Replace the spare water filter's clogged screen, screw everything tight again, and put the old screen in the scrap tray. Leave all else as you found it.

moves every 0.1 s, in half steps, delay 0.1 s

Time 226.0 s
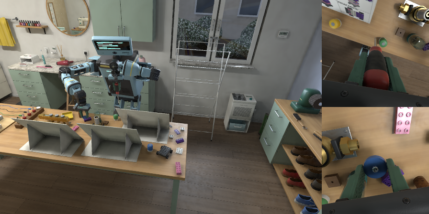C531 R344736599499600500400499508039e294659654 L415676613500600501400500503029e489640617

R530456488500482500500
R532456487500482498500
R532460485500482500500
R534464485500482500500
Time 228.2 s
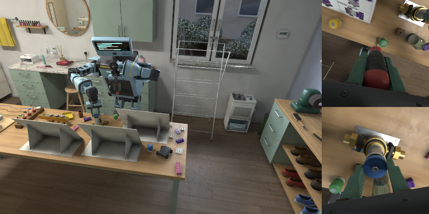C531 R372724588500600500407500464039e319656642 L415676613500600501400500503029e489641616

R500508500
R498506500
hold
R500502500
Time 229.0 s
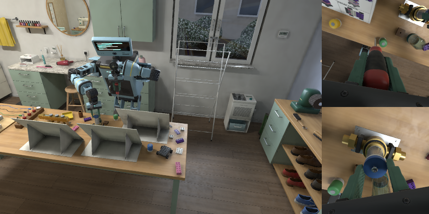C531 R372726588500600500407500464039e319657642 L415676613500600501400500503029e489641616

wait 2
R500502500
R500504500
R500508500
R500508500
R500506500
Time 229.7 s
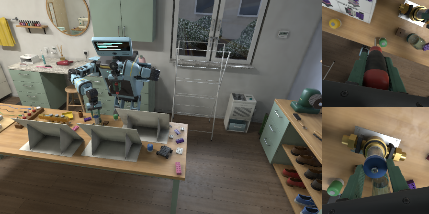C531 R372727588500600500407500464039e319658642 L415676613500600501400500503029e489641616

R500506502
hold
hold
R500502500
R500498500500500500521
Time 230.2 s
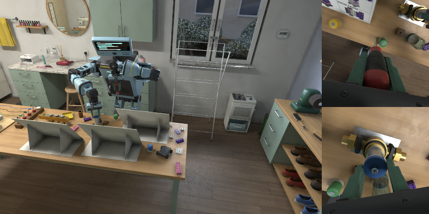C531 R372727588500600500407500464039e319658642 L415676613500600501400500503029e489641616

hold
hold
hold
hold
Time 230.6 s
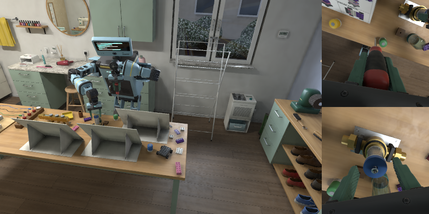C531 R372727588500600500407500464060e319658642 L415676613500600501400500503029e489641616

hold
R498490502500500500504
R495478505500500500510
R491468508
R488468513498498498504
R485478517491492494500
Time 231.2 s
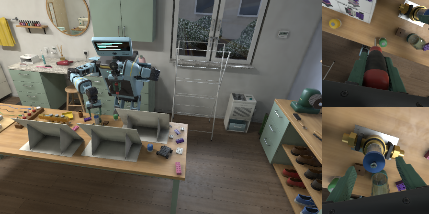C531 R371723589500600500407500464070e317656643 L415676613500600501400500503029e489641616

R480492522483488487503e435484530
R477502525479486486500
R475504526477484486503
R475510530479484486500
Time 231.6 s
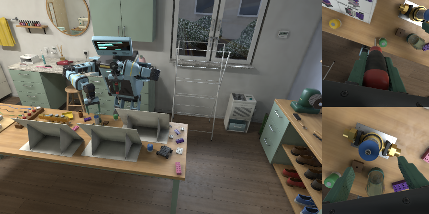C531 R367720593508599488410502457077e305652649 L415675613500600500400500503029e490640617

R475504530478486484503 L500498498
R475504530476486484500 L491500494500492500500
R475506530477484486504 L480502490500484500500
R475506530479484486500 L470504484500476500500
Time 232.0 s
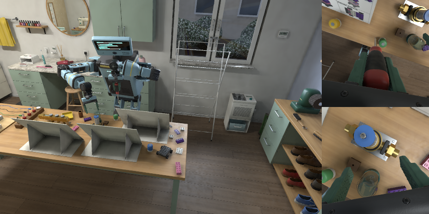C531 R361722600522593471416503445087e286655661 L414676612500600501400500499029e488640616

R475504528479486486500 L465502481498472500500
R479502525481488488500 L461502479498468500500
R484500524483488489503 L459502478498466500500
R487500517486490493500 L458502474500466500500
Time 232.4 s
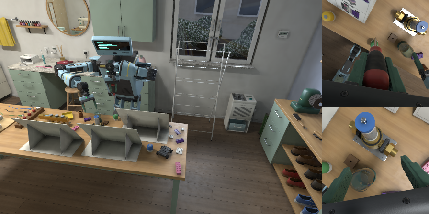C531 R356722606534586461423501437090e275660672 L406677608500600500403500478029e480639615

R490500512491494494500 L458504474500466500500
L460504475500466500500
L459504478498466500500
L461502477498466500500
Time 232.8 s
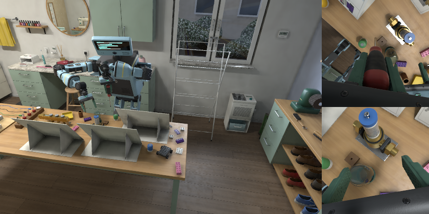C531 R355722608538582457425500434090e273661676 L398677603501600501410501456029e473638614

L461504477498464500500
L461504477500464502500e459492500
L459502478500466502500
L457502478498466500500
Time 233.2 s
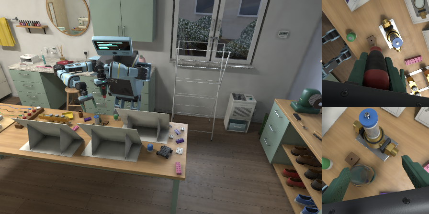C531 R355722608538582457425500434090e273661676 L389678598500600501427500432029e462637614

L458504476498466500500
L460506475500466500500
L463508477500466500500
L465512481498466500500
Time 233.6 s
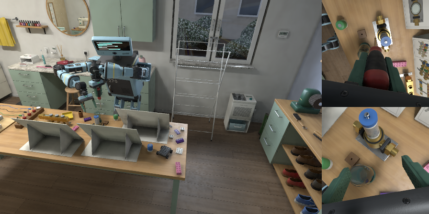C531 R355722608538582457425500434090e273661676 L380679593500600501446501416029e451637615

L468514482498468500500
L474516483500470500500
L477516486500474500500
L482514493498482500500
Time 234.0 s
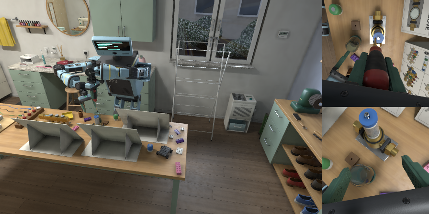C531 R355722608538582457425500434090e273661676 L374682589500600500465500406029e445639615

L489508494498488500500
L497504495500492502500
hold
L500500500500500500500
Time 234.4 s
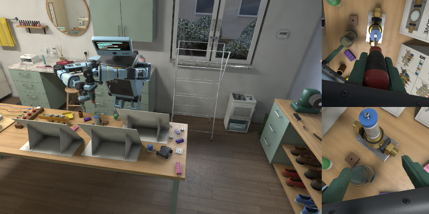C531 R355722608538582457425500434090e273661676 L371684588500600500476500403029e443640616

hold
hold
L500504500500504500500e502496502
L500510502500508500500
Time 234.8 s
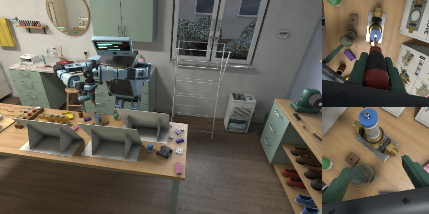C531 R355722608538582457425500434090e273661676 L371684588500600500476500403029e442640616

L500512500500510500500
L502514500500508500500
L500510500
L500508500500502500500
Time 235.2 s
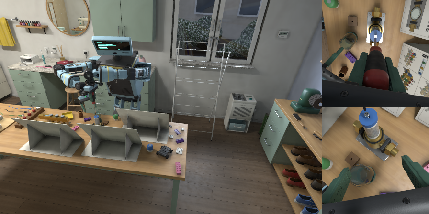C531 R355722608538582457425500434090e273661676 L371687588500600500470500405029e443641615

hold
hold
hold
L500502500
L500504500
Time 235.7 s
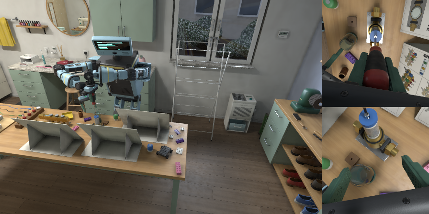C531 R355722608538582457425500434090e273661676 L371688588500600500469500405029e443641615

L502508500
L502508500
L502508500
hold
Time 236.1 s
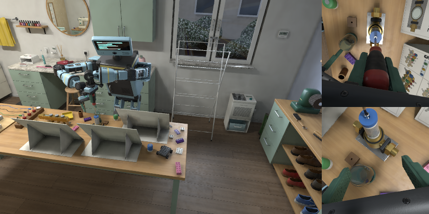C531 R355722608538582457425500434090e273661676 L371690588500600500469500405029e444642615

L500504500
hold
hold
L502504500500512500500
L500504502500526500500
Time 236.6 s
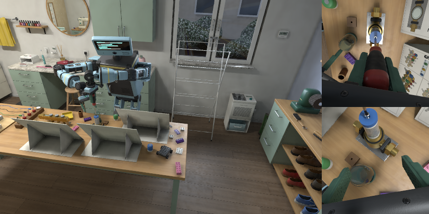C531 R355722608538582457425500434090e273661676 L371690588500600500469499405029e444642615

L498504502500540498500
L498504498502554498500
L500504500502576500500e498504498
L500504502500594500500
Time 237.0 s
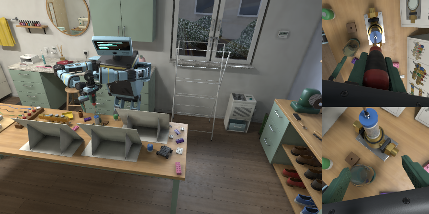C531 R355722608538582457425500434090e273661676 L371690588500600500444500417029e443643615

L500504502500604500500
L500504502500606500500
L500504502500606500500e504506497
L500504502500606500500
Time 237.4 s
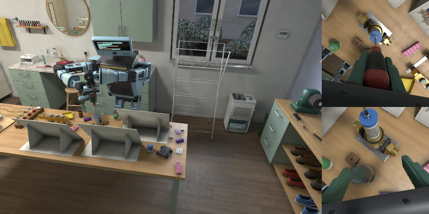C531 R355722608538582457425500434090e273661676 L372690588500600500403500475029e444645614

L500504500502604500500
L500504500502604500500e502508498
Re500494500 L500504500502606500500
L500504502500606500500
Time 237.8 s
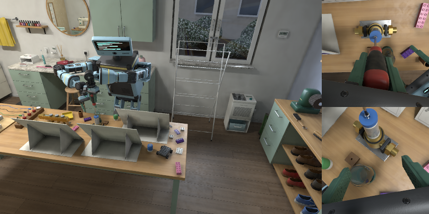C531 R355722608538582457425500434090e272661676 L372690588501600499413501549029e444646614

L502504498502606502500
L502504498502606502500
L500504498502604500500e502506500
L500504502500604500500
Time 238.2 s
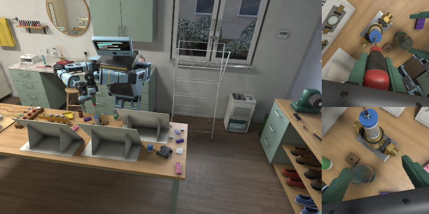C531 R355722608538582457425500434090e273661676 L372690588500600499474501596029e444648613

L498504498502604500500
L498504498502604500500
L498504500502604500500e500504500
L502504498502606502500
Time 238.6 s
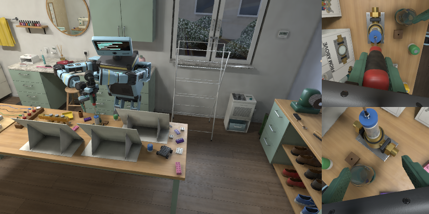C531 R355722608538582457425500434090e273660676 L372690588501600499556501583029e444649613

L500504500502606500500
L500504500502606500500
L500504500502604500500e498502500
L500504500502604500500
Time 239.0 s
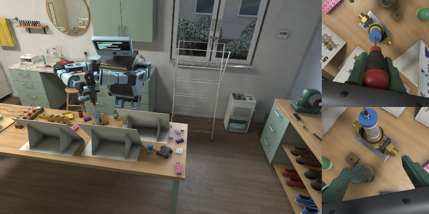C531 R355722608538582457425500434090e273660676 L372690587500600499596501529029e444650613

L496504501502604498500
L496504499502602498500
L500504498502588500500e500502498
L500504502500572500500
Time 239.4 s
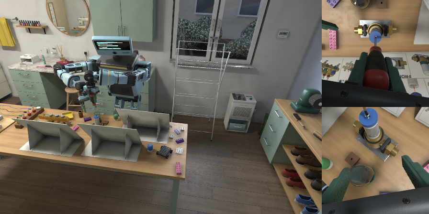C531 R355722608538582457425500434090e273660676 L372690587500600499589500454029e442651613

L500504502500554500500
L502504500500542500500
L502504498502522500500
hold
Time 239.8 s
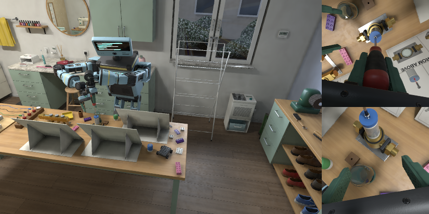C531 R355722608538582457425500434090e272661676 L372690587499600500561500421029e443651613

L498504500500500498500
hold
hold
L502500500
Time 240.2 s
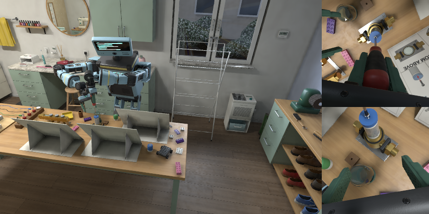C531 R355722608538582457425500434090e272661676 L372690587500600500558500419029e443651613

L502496502500496500500
L500490502
L498486502500494498500
L498492502500476498500
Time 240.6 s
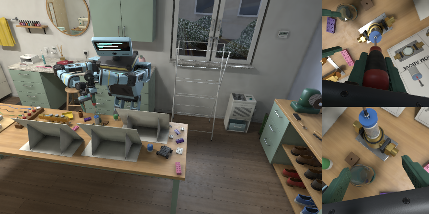C531 R355722608538582457425500434090e272661676 L372689587499600500559500420029e443651613

L500498500500452500500e500492502
L504500497500424502500
L505498497500404502500
L502502502500398500500
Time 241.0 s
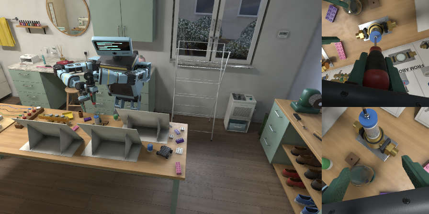C531 R355722608538582457425500434090e273660676 L372688587500600499583500444029e443649613

L500500502500394500500e500492502
L500500502500394500500
L502500502500394500500
L502504500502394500500e502498500
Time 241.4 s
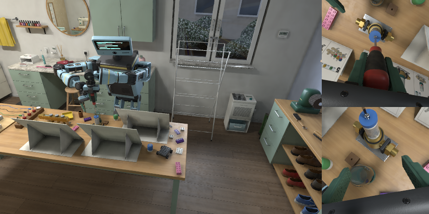C531 R355722608538582457425500434090e273660676 L372688588500600499598500518029e443648613

L500498502500394500500
L500496502500396500500
L500496502500396500500e500490502
L500500502500394500500
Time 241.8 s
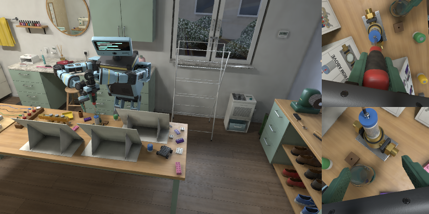C531 R355722608538582457425500434090e273661676 L372688588500600499557500582029e444648613

L498500500500394500500
L500500502500396502500e502494500
L498500502500396500500
L498498500500394500500
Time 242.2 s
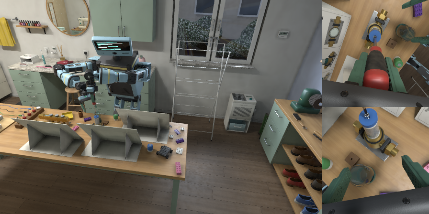C531 R355722608538582457425500434090e273660676 L372688588500600500473500596029e444646614

L496500501500394500500e496492503
L496500501500394500500
L498500500500394500500
L502500500500396502500e502492500
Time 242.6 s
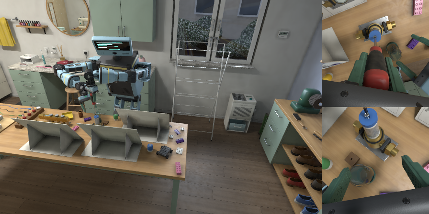C531 R355722608538582457425500434090e273660676 L372688588501600500412500548029e443645614

L502500498500394502500
L498498498500394500500
L498500500500398500500e496490503
L498500500500416500500
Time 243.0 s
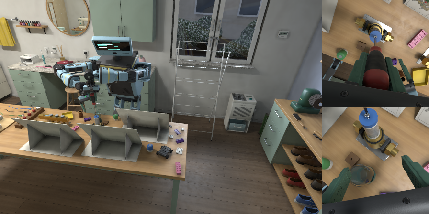C531 R355722608538582457425500434090e273660676 L372688588500600500402500482029e443644614

L500498498500438500500
L500500500500466500500
hold
L500500500500498500500
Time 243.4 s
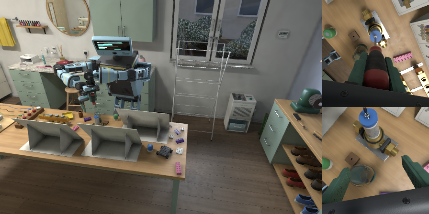C531 R355722608538582457425500434090e273660676 L371688588500600500421500439029e443643615

hold
hold
L500502500
L500506500
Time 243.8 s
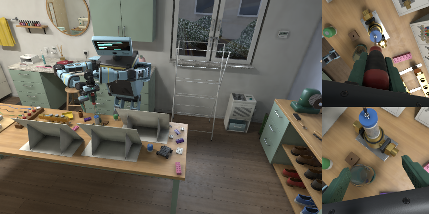C531 R355722608538582457425500434090e273660676 L371688588500600500422500438029e443643615

L500508500
L502508500
L502508500
L500506500500502500500
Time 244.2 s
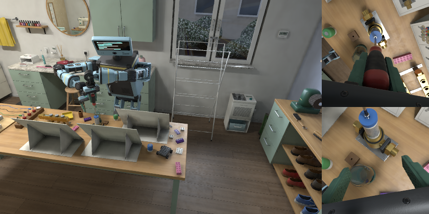C531 R355722608538582457425500434090e273660676 L372690588500600500421500438029e443644614

L500504500500512500500
L500504500500524500500
L500504500500542500500e500500500
L500504500500560500500
